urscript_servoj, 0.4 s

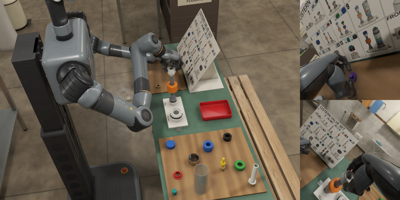R joints 42 13 -59 112 11 -101 66, 483 96 245, 0 0 -100, 99 16 0, 33, tips 17 20 124, 26 70 125, 6 69 124, -14 43 56. L joints -2 36 -19 93 3 -56 58, 532 393 7, 0 0 -100, -88 -48 0, 14, tips 17 -25 108, 26 -66 109, 6 -44 75, -13 -40 67. Torso joints 778. Base. Camera 283 -1166 1310, 4 71 -70, 99 -14 -8
servoj([0.7377, 0.2339, -1.0245, 1.9595, 0.1860, -1.7548, 1.1467]) # right
rq_move(168) # right
set_thumb([0.017, 0.020, 0.124]) # right
set_index([0.026, 0.070, 0.125]) # right
set_middle([0.006, 0.069, 0.124]) # right
set_ring([-0.014, 0.043, 0.056]) # right
servoj([-0.0293, 0.6358, -0.3276, 1.6261, 0.0553, -0.9845, 1.0048]) # left
rq_move(218) # left
set_thumb([0.017, -0.025, 0.108]) # left
set_index([0.026, -0.066, 0.109]) # left
set_middle([0.006, -0.044, 0.075]) # left
set_ring([-0.013, -0.040, 0.067]) # left
set_torso([0.778])
set_base([0.000, 0.000, 0.0000])

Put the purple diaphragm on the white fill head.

servoj([0.7363, 0.2343, -1.0262, 1.9566, 0.1846, -1.7507, 1.1471]) # right
rq_move(207) # right
set_thumb([0.020, 0.047, 0.116]) # right
set_index([0.025, 0.055, 0.121]) # right
set_middle([0.006, 0.057, 0.120]) # right
set_ring([-0.013, 0.043, 0.056]) # right
servoj([-0.0320, 0.6339, -0.3280, 1.6261, 0.0509, -0.9825, 1.0072]) # left
rq_move(229) # left
set_thumb([0.018, -0.027, 0.108]) # left
set_index([0.026, -0.062, 0.109]) # left
set_base([0.000, 0.000, 0.0003])
